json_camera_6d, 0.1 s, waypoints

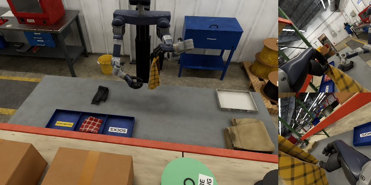R 18 -85 1466, 97 14 17, 3 70 -71, 27, tips 15 27 124, 21 69 125, 4 69 125, -13 69 122, -28 71 109. L 125 -275 1336, -60 55 57, 80 45 40, 0, tips 16 -42 122, 21 -57 125, 4 -57 124, -13 -54 122, -27 -55 110. Base. Camera 1183, -2 -71 -70
{"right": {"position": [0.018, -0.085, 1.466], "rotation": [0.222, -0.699, -0.680, 0.025, 0.701, -0.713], "gripper": 0.027, "thumb": [0.015, 0.027, 0.124], "index": [0.021, 0.069, 0.125], "middle": [0.004, 0.069, 0.125], "ring": [-0.013, 0.069, 0.122], "little": [-0.028, 0.071, 0.109]}, "left": {"position": [0.125, -0.275, 1.336], "rotation": [0.033, -0.700, 0.713, 0.796, 0.450, 0.405], "gripper": 0.000, "thumb": [0.016, -0.042, 0.122], "index": [0.021, -0.057, 0.125], "middle": [0.004, -0.057, 0.124], "ring": [-0.013, -0.054, 0.122], "little": [-0.027, -0.055, 0.110]}, "base": [0.000, 0.000, 0.000]}

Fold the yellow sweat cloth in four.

{"right": {"position": [0.053, -0.081, 1.459], "rotation": [0.197, -0.716, -0.670, 0.106, 0.695, -0.711], "gripper": 0.023, "thumb": [0.015, 0.029, 0.124], "index": [0.021, 0.067, 0.125], "middle": [0.004, 0.066, 0.125], "ring": [-0.013, 0.068, 0.122], "little": [-0.028, 0.069, 0.109]}, "left": {"position": [0.125, -0.274, 1.336], "rotation": [0.019, -0.700, 0.714, 0.798, 0.440, 0.411], "gripper": 0.000, "thumb": [0.017, -0.052, 0.118], "index": [0.020, -0.050, 0.122], "middle": [0.004, -0.055, 0.123], "ring": [-0.013, -0.055, 0.122], "little": [-0.027, -0.055, 0.110]}, "base": [0.000, 0.000, 0.000]}
